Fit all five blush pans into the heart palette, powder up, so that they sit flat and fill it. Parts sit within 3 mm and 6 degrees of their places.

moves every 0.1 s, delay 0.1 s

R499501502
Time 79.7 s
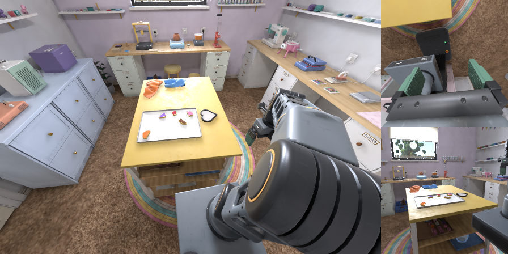C547 R568607332500600500599500516094e524535267

B500500502
B500500507
B500500516
B500500525
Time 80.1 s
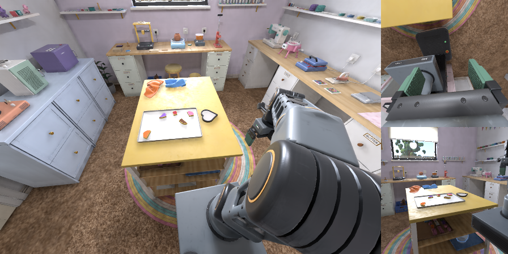C547 R568607333500600500599500517094e524535267

B500500532
B500500539
B500500546
B500500553
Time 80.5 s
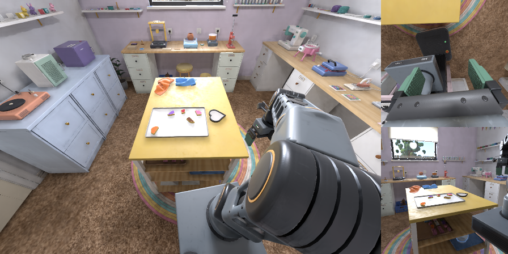C547 R568607333500600500599500517094e524535267

B500500559
B500500564
R499502502 B500500569
B500500573
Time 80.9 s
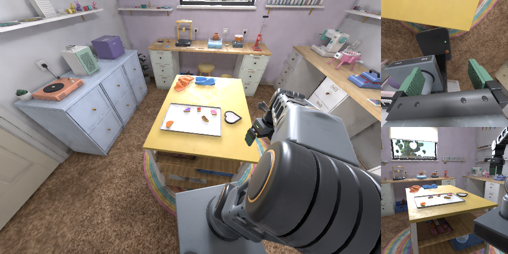C547 R568607333500600500599500517094e524535267

B500500578
B500500581
B500500584
B500500586
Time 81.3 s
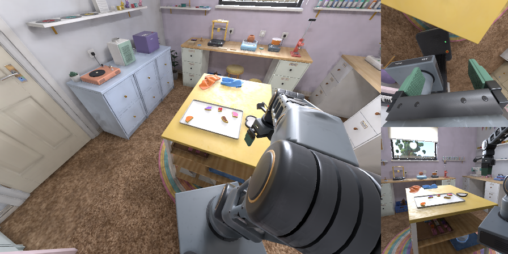C547 R567607333500600500599500517094e525535267

B501500589
B501500592
B501500592
B500500589
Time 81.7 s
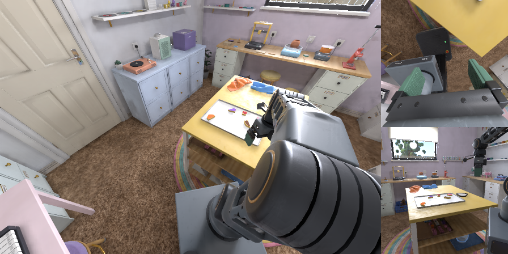C547 R567607332500600500599500517094e525535267

B500500585
B500500582
B499500578
B499500575
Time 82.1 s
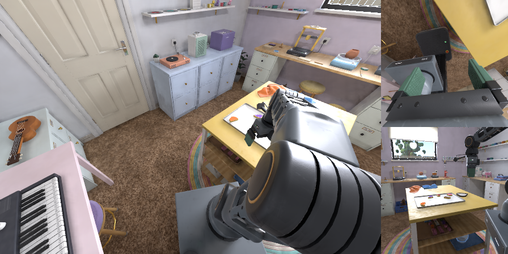C547 R568607332500600500599500517094e525535267

B499500570
B500500565
R502501501 B500500559
R502501501 B500500553
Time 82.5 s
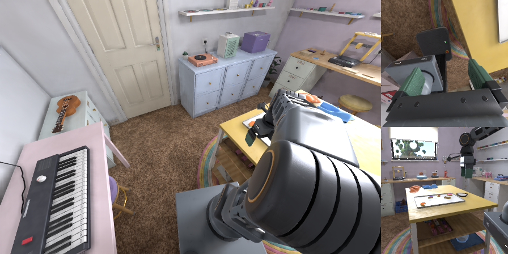C547 R568607332500600500599500517094e526535267

B500500546
B500500539
B500499531
B500499524
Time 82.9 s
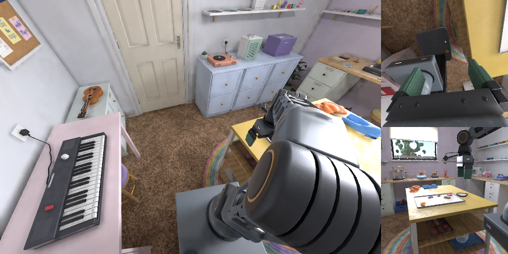C547 R568607332500600500599500517094e525535266

B500499516
R501501502 B500499508
B506499502
B519499500
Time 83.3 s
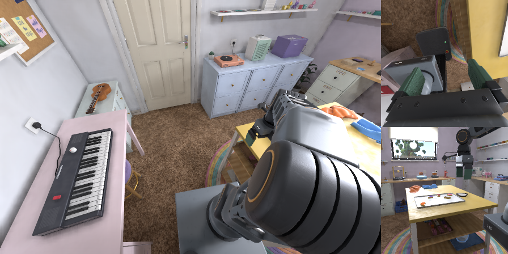C547 R568607332500600500599500516094e525535267

R500502504 B534499501
B545500505
B546500506
B538500504
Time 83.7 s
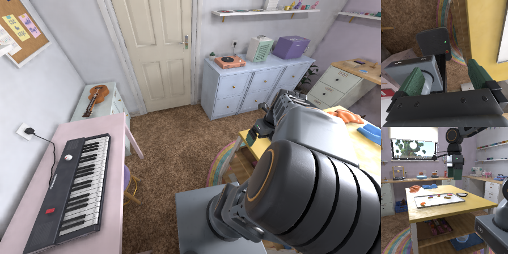C547 R570607331501600500599499517094e529535262

B522500502
B507500500
R505501497 B500500493
B499500483
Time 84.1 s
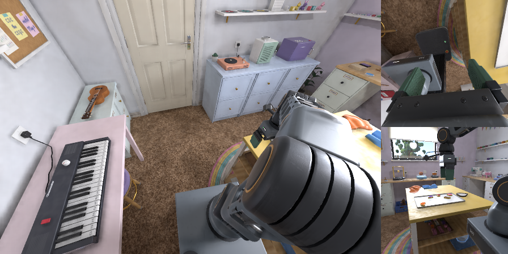C548 R574607329500600500599500516094e531535265

B500500474
B500500467
B500500461
R501501502 B499500454
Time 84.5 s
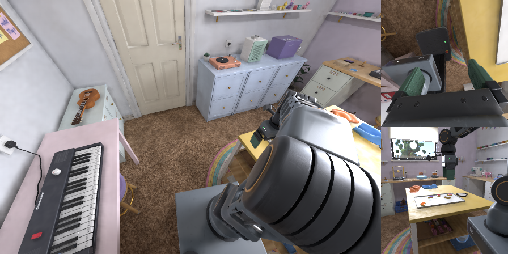C548 R574607329500600500599500516094e531535265

B500500448
B500500443
B500500438
B499500433
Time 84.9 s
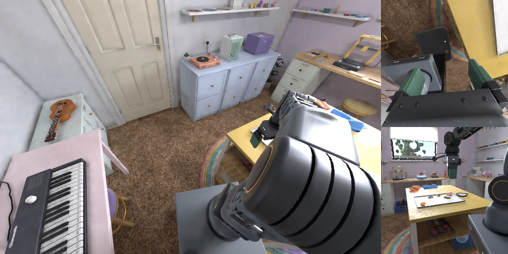C548 R574607329500600500599500516094e530535265

R502501501 B500500428
B500500424
B500500420
B500500417
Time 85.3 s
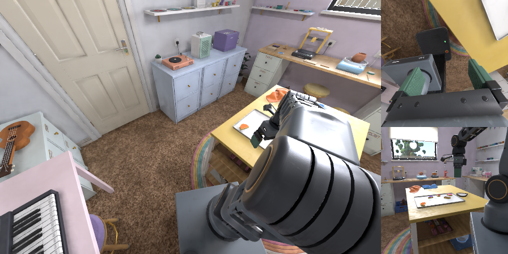C548 R575607329500600500599500517094e531535264

B500500415
B499500413
B499500412
B500500412
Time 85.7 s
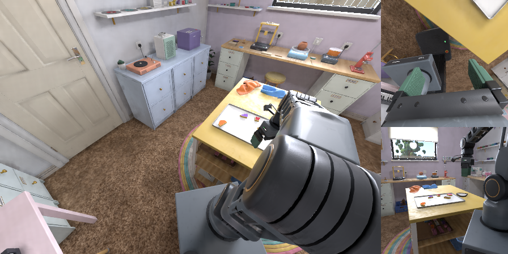C548 R575607329500600500599500516094e531535265

B500500412
B500500413
B500500415
B500500418
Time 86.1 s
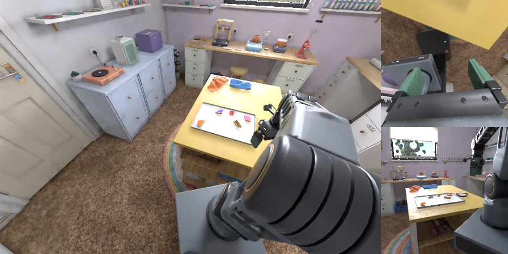C548 R575607329500600500599500516094e530535265

B500499422
B500499426
B501499430
B500499435
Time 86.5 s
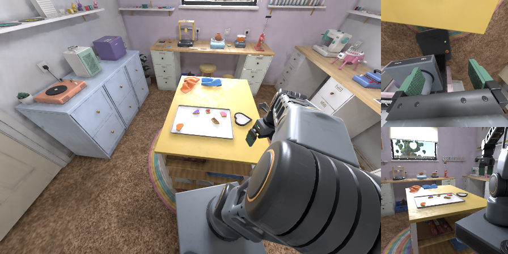C547 R569607332500600500599500516094e525535266

B499499440
B499499445
B499499451
B499499459
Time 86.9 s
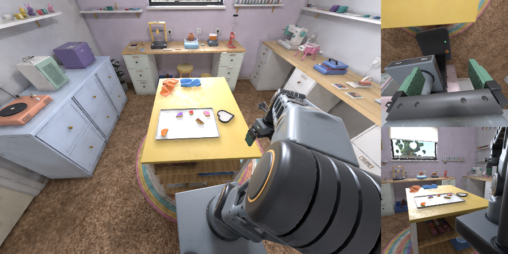C547 R568607332500600500599500517094e524535267

R499501501 B500499466
B500499473
B500499481
B499499489
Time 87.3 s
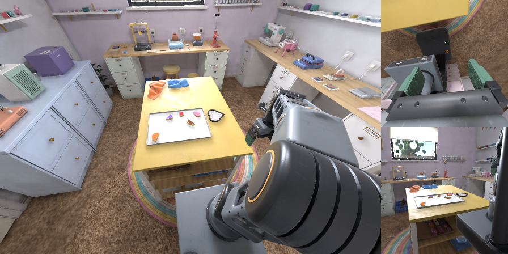C547 R568607332500600500599500517094e524535267

R499501502
hold
hold
R499502502 B500500500
B505500500
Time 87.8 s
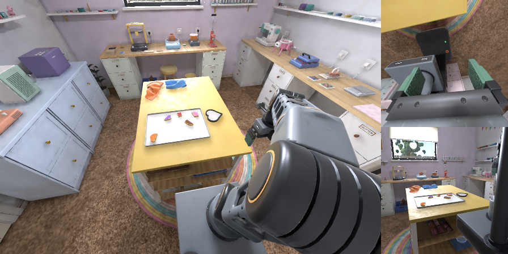C547 R568607332500600500599500517094e524535267

B518500500
R500501503 B533500502
B540501507
B537501508
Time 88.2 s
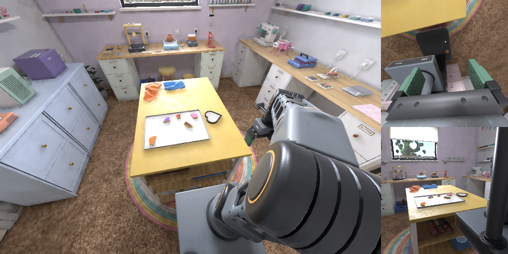C547 R567607333500600500599500517094e524535267

B524501506
hold
hold
hold
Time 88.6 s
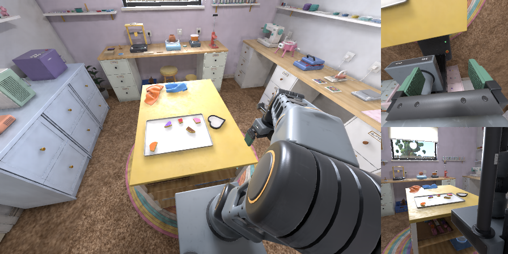C547 R567607332500600500599500517094e524535266

hold
R493503507500502500500 B500500500
R486505512500504500500
R479506518500507500500
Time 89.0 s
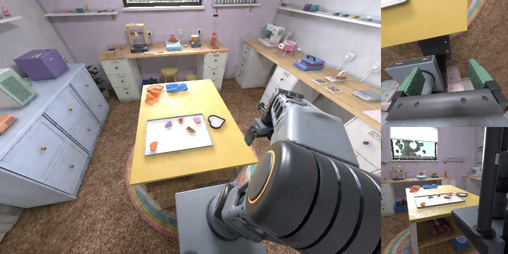C547 R566607333500600500599500515094e524535267

R474506522500509500464
R469507526500511500500
R466507529500512500500
R464509530500513501500
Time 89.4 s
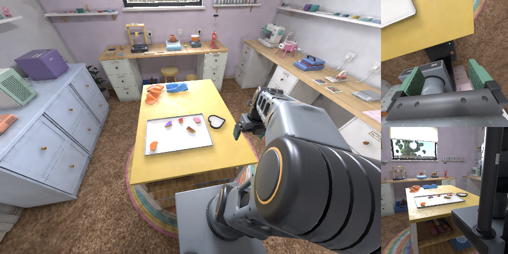C547 R556610341501600500600499503094e528535270

R463510530500513501500
R463511531500513501500
R464511532501512500500
R464511532501512500500
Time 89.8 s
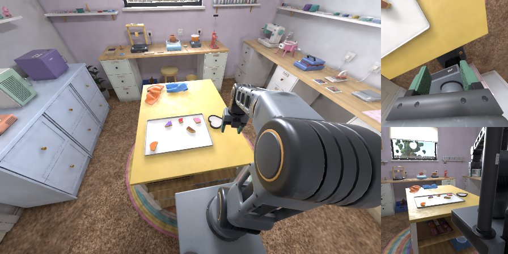C547 R541613353501600499599499485058e530535279

R463511530500512501500
R461512530500513501500
R461513530500513501500
R462514530501512501500
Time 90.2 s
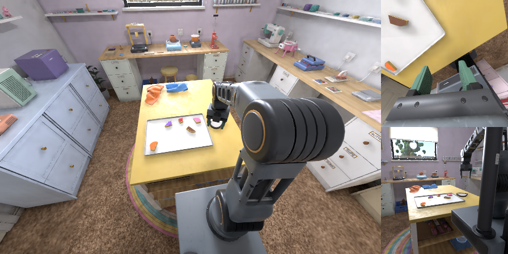C547 R525618366501600499595499467058e529536292

R463514531501512500500
R464513530500512500500
R465512530500512501500
R465513529500512501500
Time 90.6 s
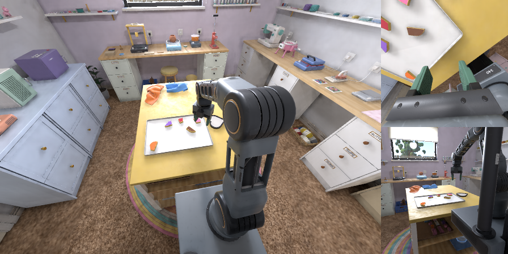C547 R510623378501600500587499451058e524541306

R465514528501512500500
R464516528501512500500
R463517528501511501500
R462518528500511501500
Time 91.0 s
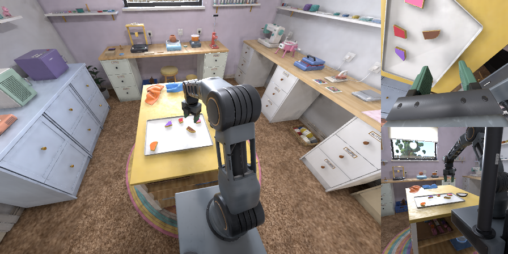C547 R496628389501600500578499437058e517548318

R463519528500511500500
R464520529500511500500
R464520529501511501500
R465522529501511501500
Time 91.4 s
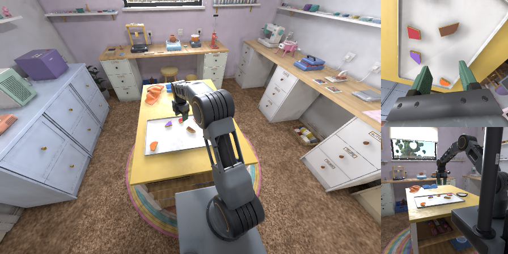C547 R480635399501600499567499425058e509559329

R467524528500511500500
R468528529500510500500
R468530528501509501500
R471530525501508501500
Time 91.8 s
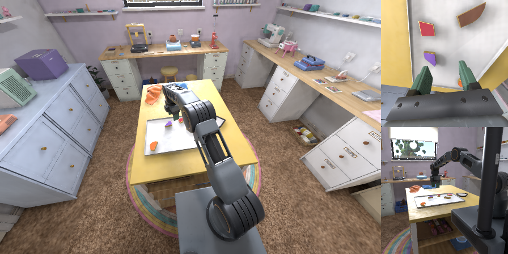C547 R467645410501600499554499416058e500577339

R475528521501506501500
R483525516501504501500
R490520512
R494512509500501500500
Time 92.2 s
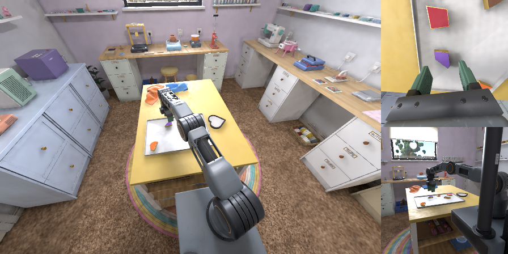C547 R457656417500600500546500411058e495598345

hold
R497502506
hold
hold
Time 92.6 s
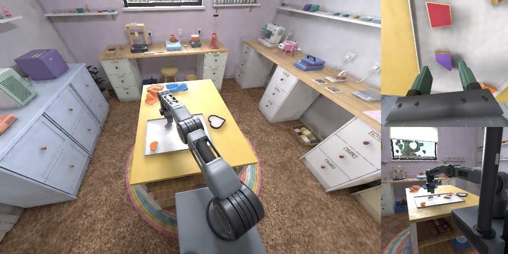C547 R457659417500600501545501411058e495602345

hold
hold
R497502508
R496503509
hold
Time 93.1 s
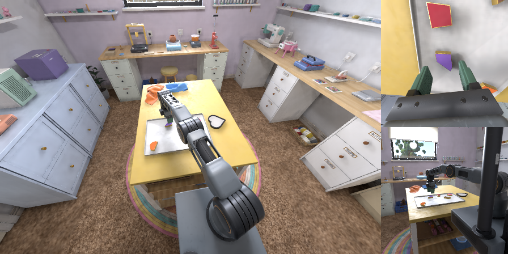C547 R457659417500600501546501411058e495602345

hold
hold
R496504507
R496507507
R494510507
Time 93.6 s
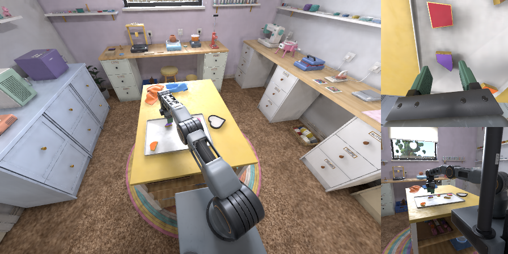C547 R456659418500600501545501411058e494604346

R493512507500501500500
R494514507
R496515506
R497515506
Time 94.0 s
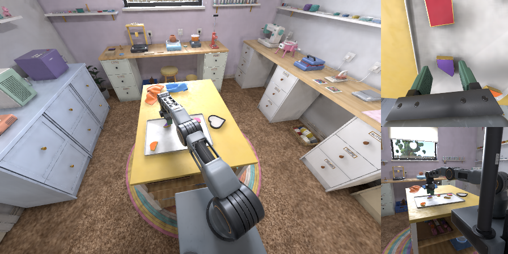C547 R456663417500600501545501411058e494607346

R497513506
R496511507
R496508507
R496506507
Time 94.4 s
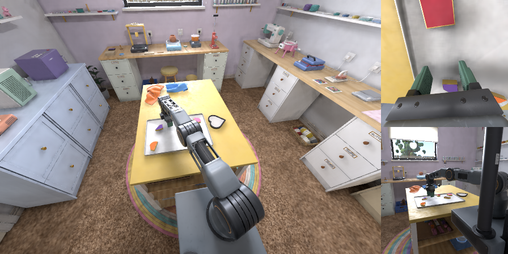C547 R456668417500600501545501411058e494608346

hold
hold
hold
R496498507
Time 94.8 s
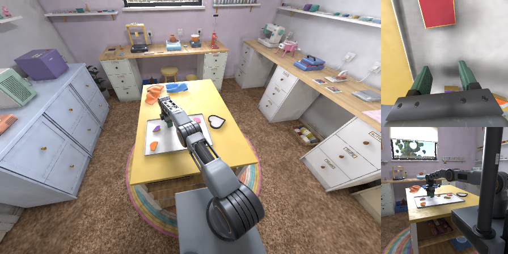C547 R455669417500600501545501411058e494609346

R494495506
R490492503
R486492501
R482493498499501500500
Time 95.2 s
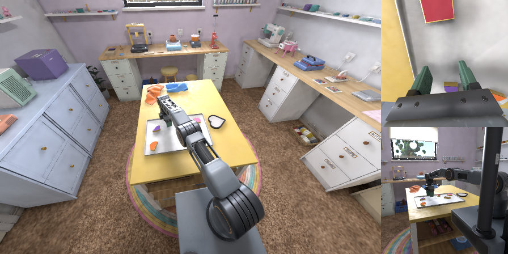C547 R454666416500600501545501411058e493608345

R480495496
R477496495
R477496495
R476498495
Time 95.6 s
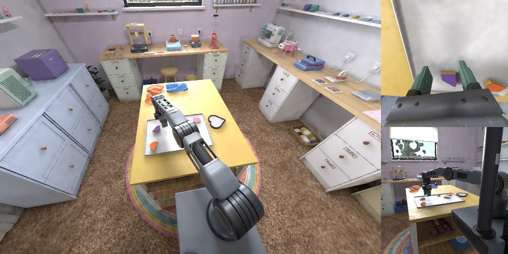C547 R446663412500600500544500410058e490606343

R476500496
R477505496
R478509497500500500500
R483513500
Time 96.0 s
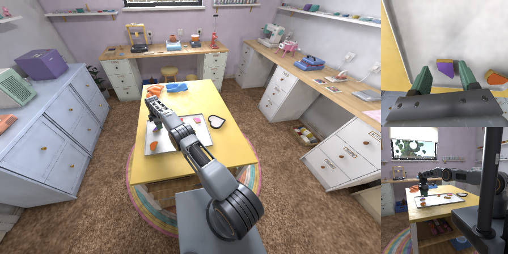C547 R438664407500600500544500410058e486608341

R488515504
R492514507
R493511507
R494506508
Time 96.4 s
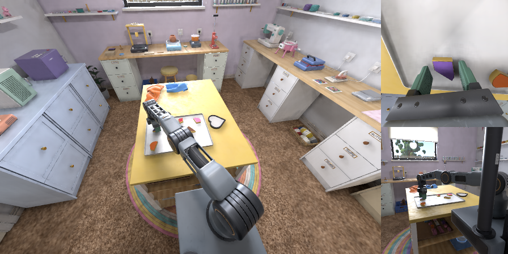C547 R436669406500600500544500410058e484613340

hold
R495502508500500500500
hold
R495502508
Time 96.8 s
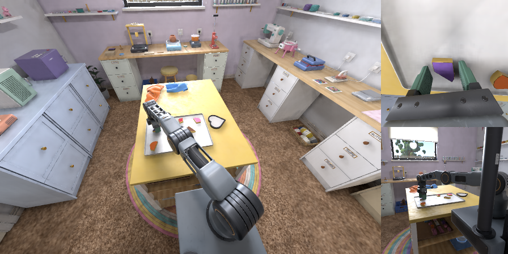C547 R435669405500600501544501410058e484613340

hold
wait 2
R494502508
hold
R494502508500500500500
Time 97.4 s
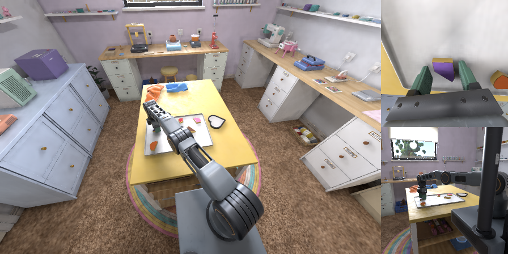C547 R435669406499600501544501410058e484613340

R494502509
hold
hold
R494502509
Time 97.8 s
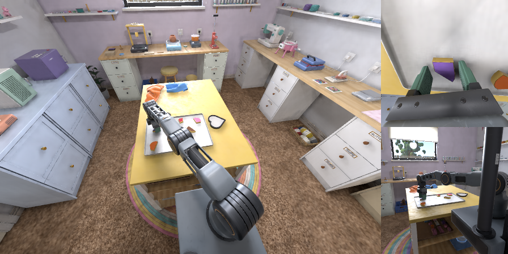C547 R435669406499600501544501410058e484614340

R494503509500500500496
R490491515503500503500
R496506507499500499500
R497508505498500498496
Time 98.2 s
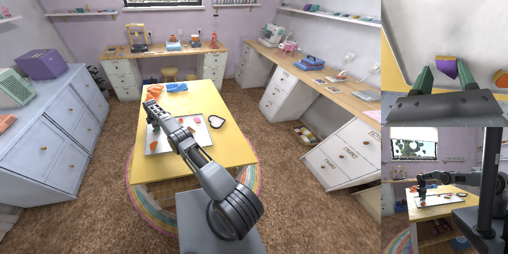C547 R434667407497600504544505410054e484613340

hold
R493496510501500501496
R495504508499500500500
R494501509500500500496
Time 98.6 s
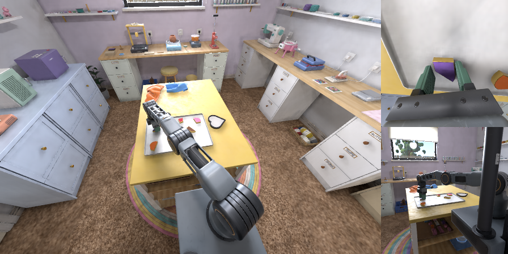C547 R435669406499600502544502410046e484614340

R495505508499500499500
R494499509501500501496
R495507508499500499500
R495503508499500500496
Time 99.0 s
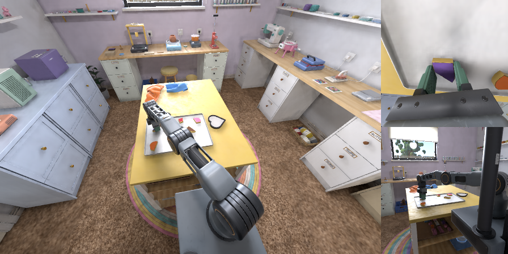C547 R435669406499600502544502410039e484614340

hold
R495502508500500500500
R494503509500500499506
R494501508500500500500
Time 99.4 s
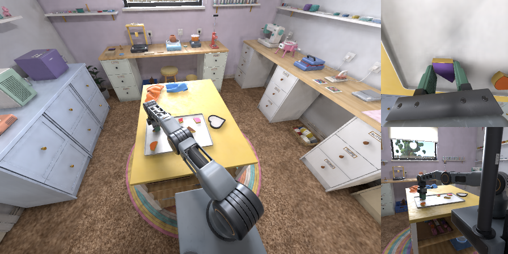C547 R435669406499600501544502410039e484614340

R497509505497500498500
R495502509499500500500
R489488517505500503500
R495505508499500499500
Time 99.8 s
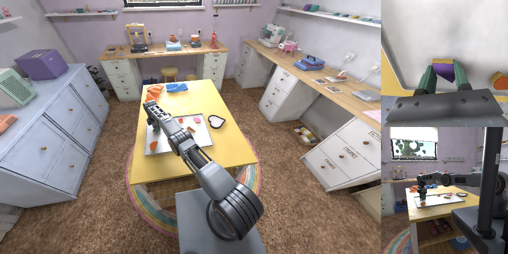C547 R435669406499600501544501410039e484616340

R497509504498500499500
R495510507498500499500
hold
hold
